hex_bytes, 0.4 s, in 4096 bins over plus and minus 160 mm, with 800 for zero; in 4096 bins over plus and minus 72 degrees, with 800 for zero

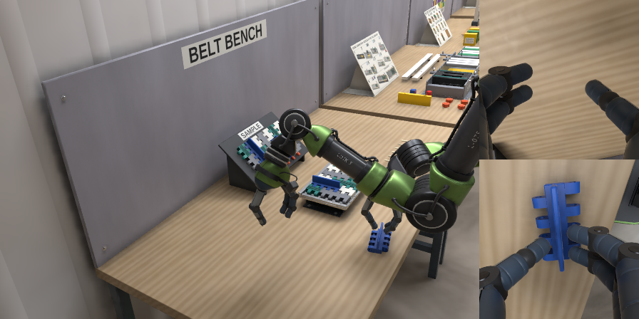R 344 756 1030, 0 100 0, 92 0 -38, 16, tips 0 -17 146, 12 16 146, -12 16 146. L 38 619 915, 0 100 1, -87 0 -50, 50, tips 0 34 146, 12 -33 147, -12 -33 147. Base. Camera 1641, -4 45 89, 100 8 0

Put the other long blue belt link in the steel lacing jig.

8067F98D8800800800E278008208008007E68008007E68008008008008008008009A5800800800800800800800800800800800800
